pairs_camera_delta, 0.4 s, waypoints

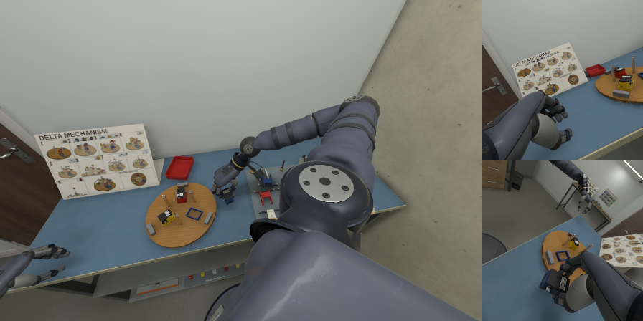R -59 130 650, -1 70 71, -91 29 -30, 27, tips 15 26 124, 24 68 125, 6 68 125, -10 43 56, -22 42 51. L -545 306 486, 27 34 90, 19 90 -40, 20, tips 15 -30 124, 21 -64 126, 4 -64 125, -12 -65 122, -27 -67 110. Base. Head -55 46. Camera 663, 0 -70 -72

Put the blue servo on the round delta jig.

R: position x=-93 y=+21 z=-26 rotation rx=+0.1 ry=-18.7 rz=-18.3 grip=-15 thumb thumb_x=+2 thumb_y=+20 thumb_z=-6 index index_x=-1 index_y=-10 index_z=-2 middle middle_x=-1 middle_y=-11 middle_z=-4 ring ring_x=+0 ring_y=+0 ring_z=+0 little little_x=+0 little_y=+0 little_z=+0 | L: position x=+0 y=+0 z=+0 grip=-1 thumb thumb_x=+0 thumb_y=+0 thumb_z=+0 index index_x=+0 index_y=+0 index_z=+0 middle middle_x=+0 middle_y=+0 middle_z=+0 ring ring_x=+0 ring_y=-1 ring_z=+0 little little_x=+0 little_y=-1 little_z=+0 | base forward=+0 left=+0 turn_left=+0.0
